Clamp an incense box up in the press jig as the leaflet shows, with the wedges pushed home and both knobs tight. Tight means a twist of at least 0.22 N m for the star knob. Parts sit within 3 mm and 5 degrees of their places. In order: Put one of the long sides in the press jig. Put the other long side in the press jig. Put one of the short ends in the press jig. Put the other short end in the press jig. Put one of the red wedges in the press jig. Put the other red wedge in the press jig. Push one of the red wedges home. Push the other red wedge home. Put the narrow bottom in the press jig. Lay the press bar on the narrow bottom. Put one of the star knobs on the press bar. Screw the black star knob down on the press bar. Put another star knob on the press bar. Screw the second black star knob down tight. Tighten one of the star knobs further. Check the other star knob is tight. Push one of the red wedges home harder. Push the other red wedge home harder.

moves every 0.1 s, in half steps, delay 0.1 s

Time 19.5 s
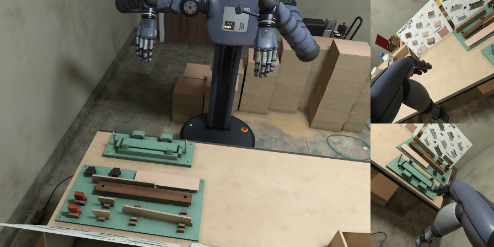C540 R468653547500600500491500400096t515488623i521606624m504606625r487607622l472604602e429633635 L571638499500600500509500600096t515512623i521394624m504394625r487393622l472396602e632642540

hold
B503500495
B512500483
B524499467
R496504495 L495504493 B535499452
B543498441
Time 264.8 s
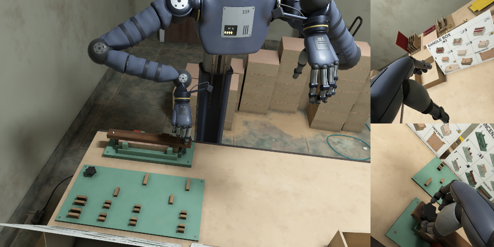C540 R507700467500600499505499400028t515517624i515576625m506544574r490540566l479539560e428630502 L585611423500600500486500599096t515512623i521394624m504394625r487393622l472396602e635614477

R499480502
R499474502t500499500
R489476494
R477480487
R466484483500502500500
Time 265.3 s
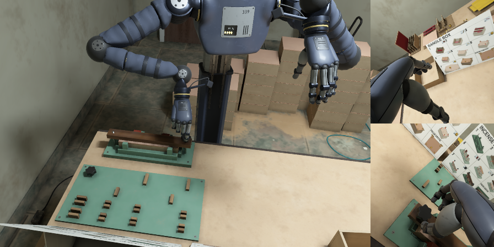C540 R506695467500600499505499400030t515516624i515578625m506544574r490540566l479539560e427628503 L585611423500600500486500599096t515512623i521394624m504394625r487393622l472396602e635614477

R458486481
R450492479
R441498479500502500500
R432502478
R424506476500502500500
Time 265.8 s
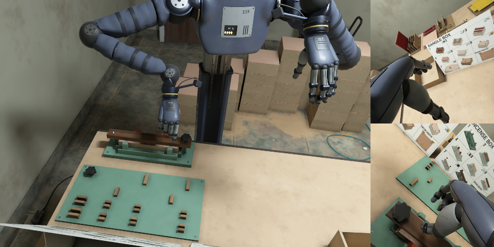C540 R494693461500600499504499400031t515515624i515578625m506544574r490540566l479539560e420617511 L585611423500600500486500599096t515512623i521394624m504394625r487393622l472396602e635614477

R420508476
R416508474500502500500
R414508473500504500500
R415510476
R418510475500502500500
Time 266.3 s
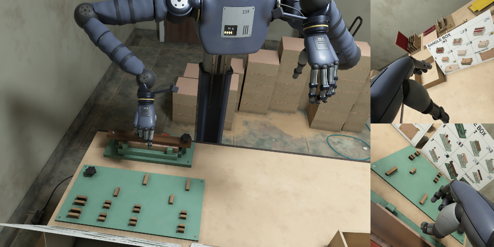C540 R472695455500600499501499400031t515515624i515578625m506544574r490540566l479539560e415605522 L585611423500600500486500599096t515512623i521394624m504394625r487393622l472396602e635614477

R419510473500502500500
R419508473500504500500
R418508475
R417508477500502500500
R415508476500502500500
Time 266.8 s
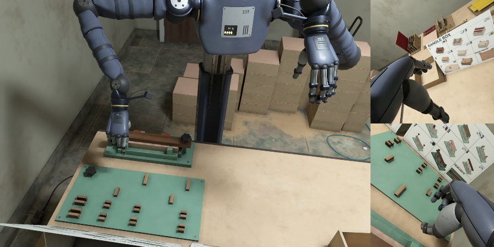C540 R449697448500600499499499400031t515515624i515578625m506544574r490540566l479539560e414600526 L585611423500600500486500599096t515512623i521394624m504394625r487393622l472396602e635614477

R416510474
R420512476500504500500
R430520477
R442530481
R456538485501502503500
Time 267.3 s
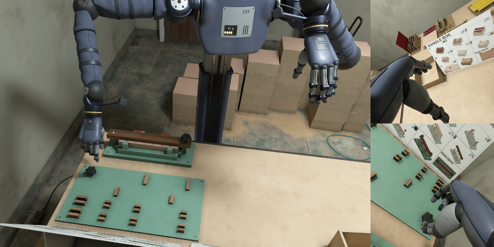C540 R427701442501600500497500400031t515515624i515578625m506544574r490540566l479539560e415600525 L585611423500600500486500599096t515512623i521394624m504394625r487393622l472396602e635614477

R469538490
R479536493
R485530494
R490522497
R494514499500502500500
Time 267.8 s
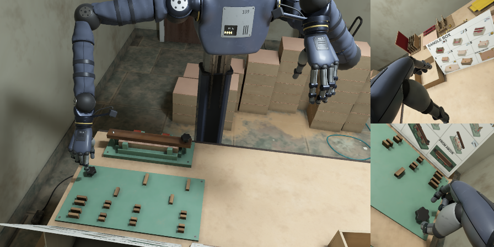C540 R419711439500600500496500400031t515515624i515578625m506544574r490540566l479539560e416607521 L585611423500600500486500599096t515512623i521394624m504394625r487393622l472396602e635614477

hold
R500502500
hold
hold
R499504502t500502500i500498500
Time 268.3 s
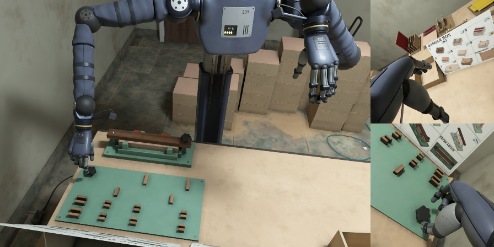C540 R418713439500600500495500400031t515515624i515578625m506544574r490540566l479539560e416609520 L585611423500600500486500599096t515512623i521394624m504394625r487393622l472396602e635614477

R499510502t500504500i500496500
R498518499t500508499i501492499m500500497r500500498l500501498
R498522499t500502500i500498500m499500500r500499500l501500500
R500522500t500498500i500502500m500500501r500500501
R500520500m500500502r500500501l500500501
